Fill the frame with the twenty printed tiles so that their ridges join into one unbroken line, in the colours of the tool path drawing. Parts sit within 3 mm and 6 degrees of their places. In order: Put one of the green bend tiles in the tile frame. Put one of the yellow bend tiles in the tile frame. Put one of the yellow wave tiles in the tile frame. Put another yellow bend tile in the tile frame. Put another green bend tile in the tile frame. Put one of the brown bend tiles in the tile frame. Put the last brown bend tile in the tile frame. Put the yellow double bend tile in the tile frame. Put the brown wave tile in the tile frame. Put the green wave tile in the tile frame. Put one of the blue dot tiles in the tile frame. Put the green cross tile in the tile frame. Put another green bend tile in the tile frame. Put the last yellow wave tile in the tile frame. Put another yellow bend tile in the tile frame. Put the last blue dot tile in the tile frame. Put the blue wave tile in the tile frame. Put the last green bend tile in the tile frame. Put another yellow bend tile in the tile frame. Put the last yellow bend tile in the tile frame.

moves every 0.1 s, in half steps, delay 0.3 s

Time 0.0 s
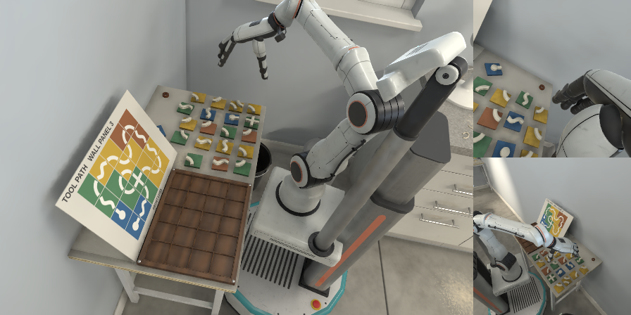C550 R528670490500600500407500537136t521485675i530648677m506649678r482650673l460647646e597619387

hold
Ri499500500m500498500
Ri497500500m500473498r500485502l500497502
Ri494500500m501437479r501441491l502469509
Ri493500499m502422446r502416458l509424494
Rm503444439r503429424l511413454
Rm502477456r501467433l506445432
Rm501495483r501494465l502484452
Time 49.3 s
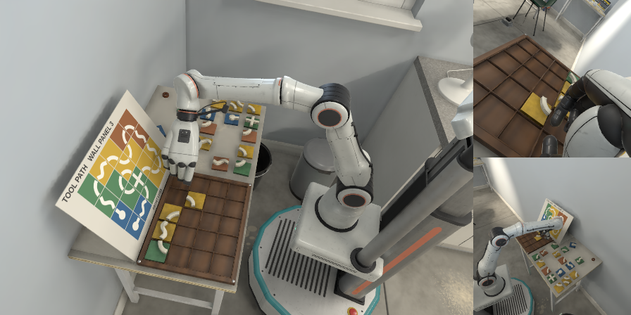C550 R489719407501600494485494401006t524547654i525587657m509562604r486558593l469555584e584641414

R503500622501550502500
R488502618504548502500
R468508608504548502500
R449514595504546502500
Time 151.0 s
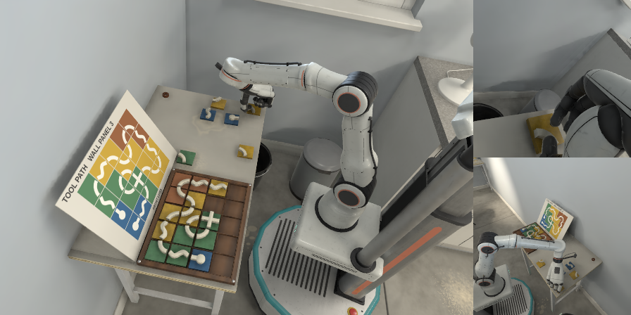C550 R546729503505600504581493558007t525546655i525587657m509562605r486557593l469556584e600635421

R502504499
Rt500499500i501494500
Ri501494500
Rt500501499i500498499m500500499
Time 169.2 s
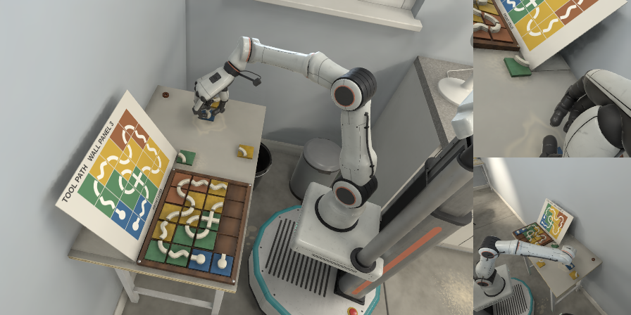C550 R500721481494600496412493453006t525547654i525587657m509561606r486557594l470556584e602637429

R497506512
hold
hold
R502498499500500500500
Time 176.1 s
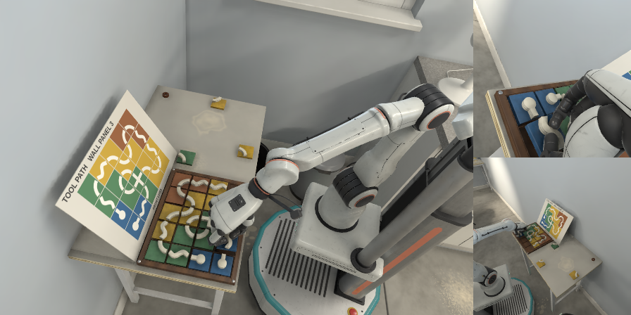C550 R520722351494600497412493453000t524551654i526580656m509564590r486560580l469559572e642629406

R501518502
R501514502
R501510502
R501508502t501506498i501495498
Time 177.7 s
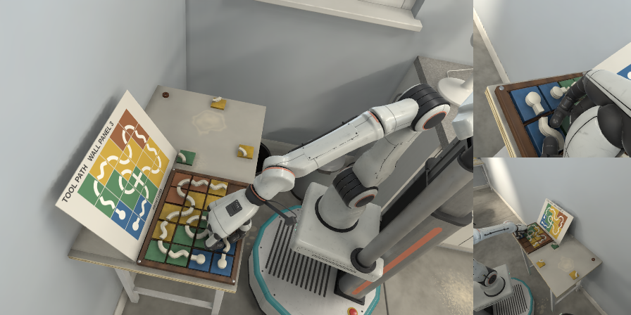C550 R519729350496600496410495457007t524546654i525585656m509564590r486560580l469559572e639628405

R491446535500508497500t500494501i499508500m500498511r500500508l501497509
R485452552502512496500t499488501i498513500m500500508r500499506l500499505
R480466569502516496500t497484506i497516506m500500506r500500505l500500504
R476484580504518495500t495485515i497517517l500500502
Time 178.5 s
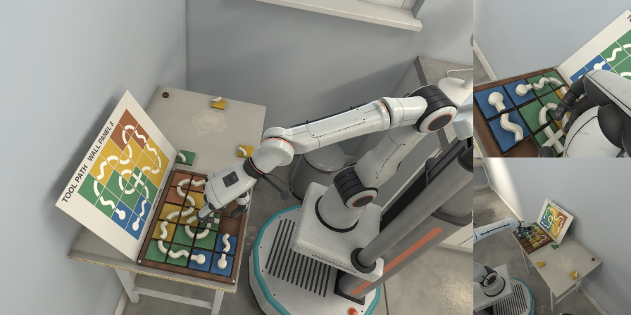C550 R515714366499600496405498469033t522529662i522605665m509562605r486559590l469556582e643629405

R474502588504520495500t503482500i500518500l500499501
R473502589505520496500t502482500i500517500r500499501
R470502589505522496500t499484499i500513499
R473504586504522495500i501508499l501500500
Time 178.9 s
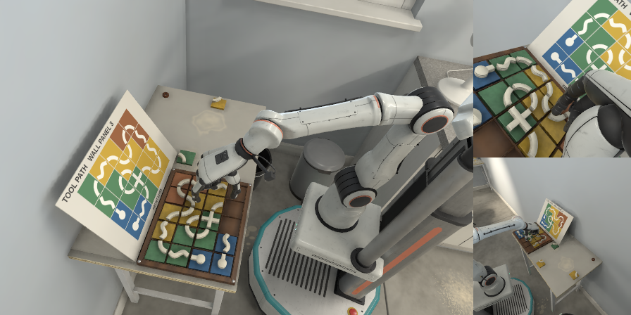C550 R509714385503600498401502485065t521508677i521625678m509562605r486558593l470556584e640629402

R475506585504520495500i500504499
R474508581504520495500
R477510571504518495500
R483510556503514498500
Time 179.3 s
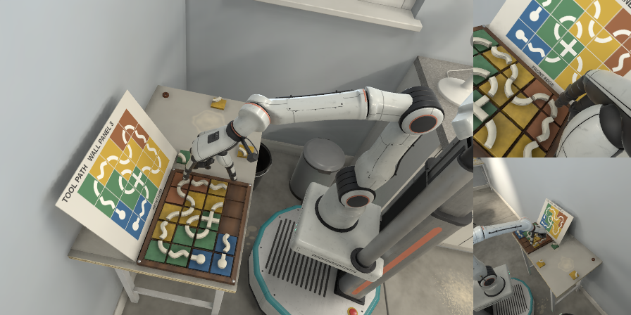C550 R503714404507600498400507500095t522487676i521645677m509562605r486557594l469555585e633628401

R490508536504508499500
R496506518
hold
hold
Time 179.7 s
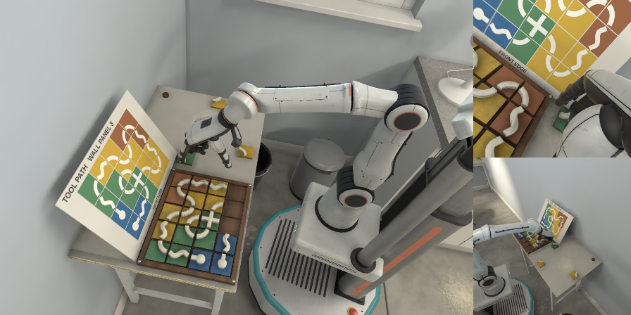C550 R499716419510599497401510513096t521486676i521646677m509562605r486557594l470555585e625628402

hold
hold
hold
hold
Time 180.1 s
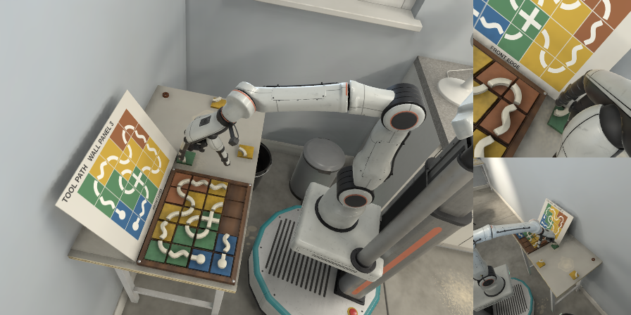C550 R498717421510599498402510515096t521486676i521646677m509562605r486557594l470555585e624628403

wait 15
R503508500500502500500
R501516502
R500522500
R500522500
R503518500
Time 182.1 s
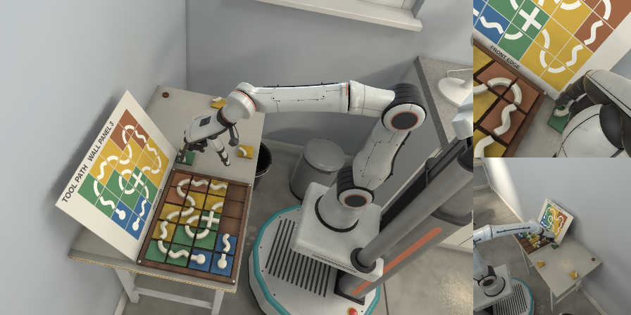C550 R498718421510599499402510515096t521486676i521646677m509562605r486557594l470555585e624628403

R501510502
R501506502
R501504502
R504500505
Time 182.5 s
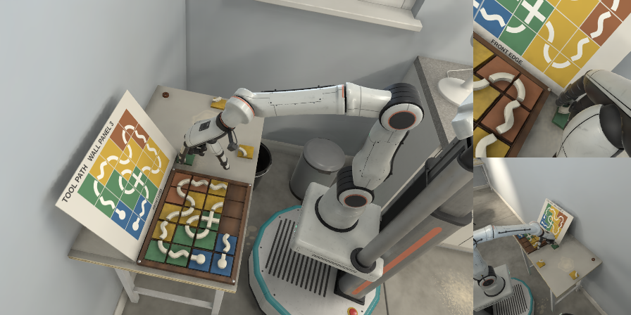C550 R498723421511599499402511515096t521486676i521646677m509562605r486557594l470555585e622628403

R505498514
R510498533
R516498551
R521500563
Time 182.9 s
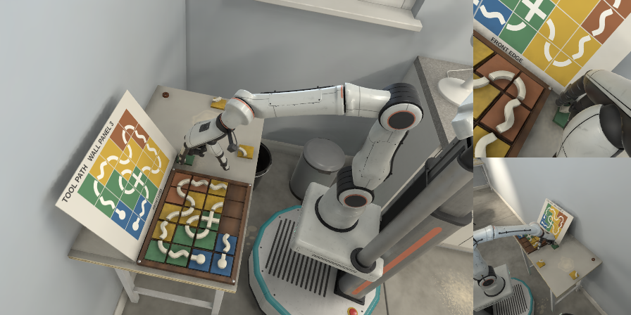C550 R498724421510599499402510515096t521486676i521646677m509562605r486557594l470555585e622628403

R521500567
R522500564
R518500557
R512500539
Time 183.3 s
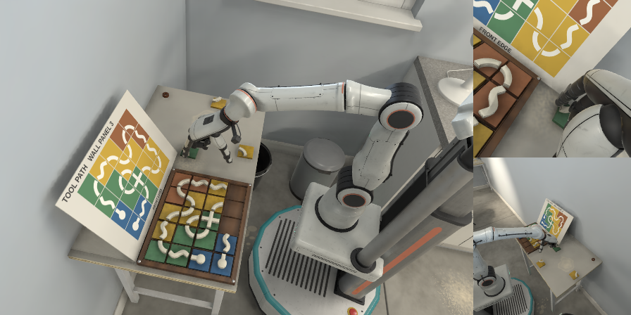C550 R501724431510599498402510515096t521486676i521646677m509562605r486557594l470555585e623628403

R507498522
R505490509
R501482502
R500474500500500500500
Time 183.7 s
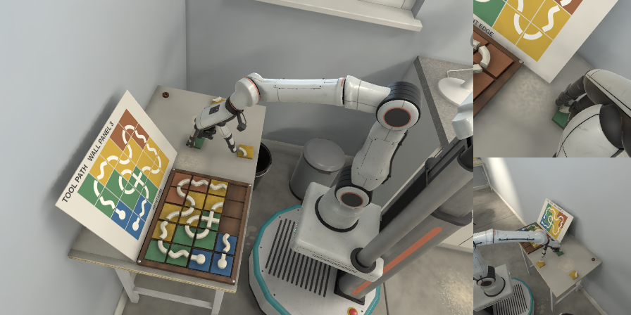C550 R505724443510599498402510515096t521486676i521646677m509562605r486557594l470555585e622628404

R500468500t500506501i500492501
R497468502500496500500t500512501i500487501
R495472504500492500500t500514501i500485501
R489482509500486503500t500511500i500487500
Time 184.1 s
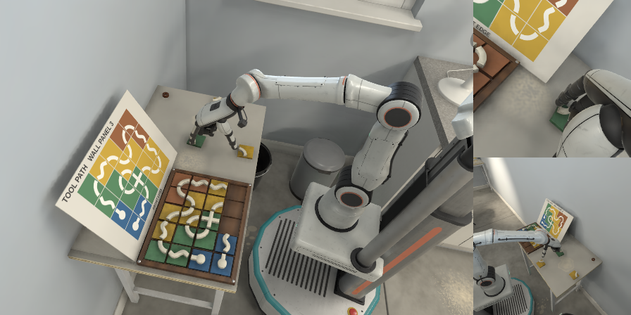C550 R505721444510599498402510515096t521486676i521646677m509562605r486557594l470555585e623628404

R483490511499480506500t500511499i500487500
R479496512499476506500t500511500i500487500
R477498513501474507500t500512500i500487499
R475500514499474508500t500512500i500487491
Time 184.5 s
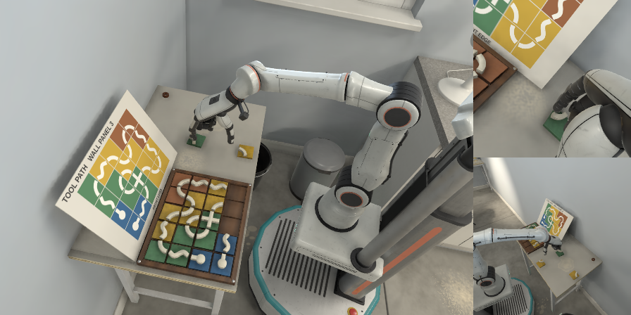C550 R504715445509600499401509509073t522501677i521630678m509562605r486557594l470555585e622628405

R477500516498474507500t500510498i501488485
R477500516498474507500t500509494i502488481
R475498514498474507500t500509487i502490487
R478502514496474508500t501508484i502490494
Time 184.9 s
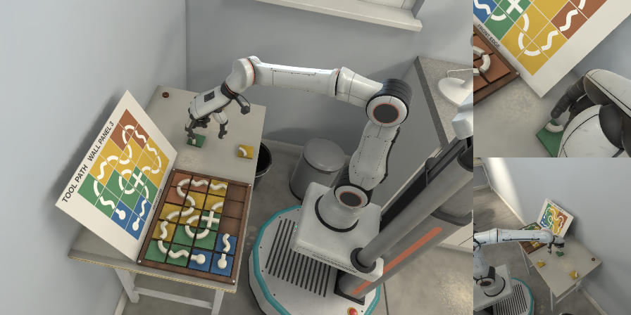C550 R498715448504600501401505490050t522515677i521611675m509562605r486557594l470555585e616629408

R477508513496474508500t500504490i501491499
R477518516498474507500t501506490i501490500
R478526514498476507500t501510494i500495500
R483532511496480505500t502510495i501496500
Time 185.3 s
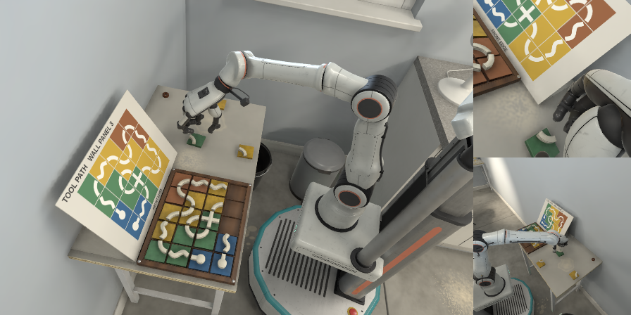C550 R492715451500600500405500469030t522528664i524597657m509562605r486557594l470555585e609631414

R488530507497484502500t501508499i500498500
R494524505497490502500t501505500
R498516501t500502500
R500506500t500503500
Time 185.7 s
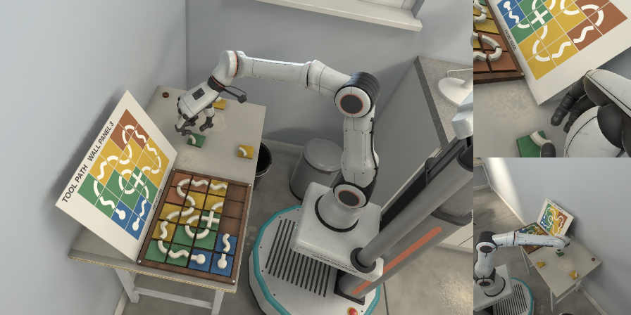C550 R487720454495600498412495452016t524538655i525588657m509561605r486557594l470555585e600635420

Rt500504500
Rt500501500i500499500
Rt501502499i501496499m500500499r500500499l500500499
R503500500t500500499i500499500m499500501r500500501l501500500
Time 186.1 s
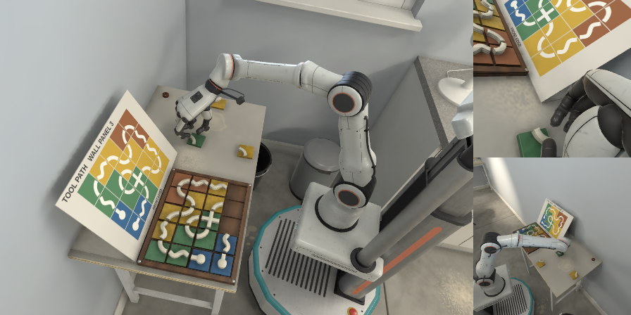C550 R486725454495600496415493448010t524543655i525587657m509561605r486557594l470555585e597636423

R503508500501504502500t500503499i500497499m499500499r500500499l500500499
R503516500503508500500t500501500i500502500m500500501r500500501l500500501
R504520499t500501501
R503522500500504500500
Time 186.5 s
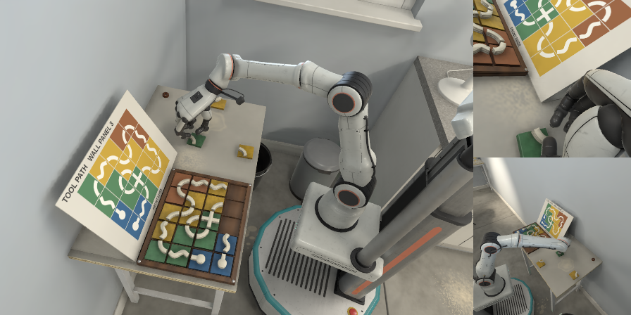C550 R486725454495600496415493448006t525545654i525585656m509561605r486557593l470555584e597636423

R503520500
R503512500t500503500i500497500
R503506500501500502500t500505500i500495500
Rt500505500
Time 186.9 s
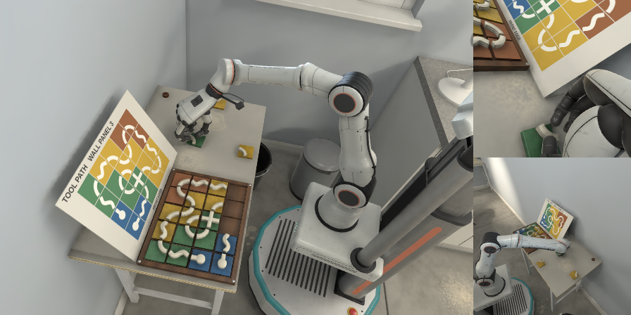C550 R486729455495600497412494452006t524546655i526587656m509561605r486557594l469555585e598636422

Rt500504500i500495500
R502500499t500498500i501495500
Rt500500499i500498499r500500499l501500499
Rt501503498i501497498m500500497r500501496l501501497
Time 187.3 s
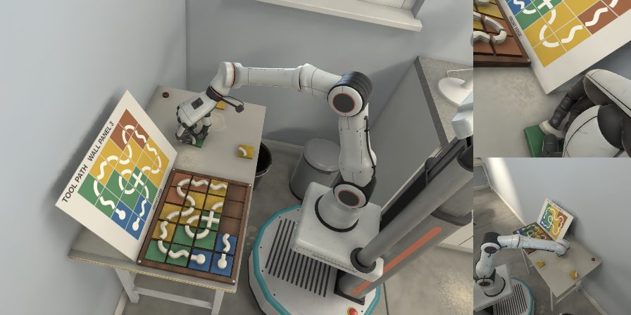C550 R486731455494600497412493452000t525550655i526583657m509561605r486557594l469555585e597636423

Rt501507497i501495497m500499495r500500496l501501496
Ri501495497r500500496l501501496
Rt501507497i501493497m500500495r500500496l501501496
R502488499m500500495r500500496
R502476499t500507498r500501496l500501497
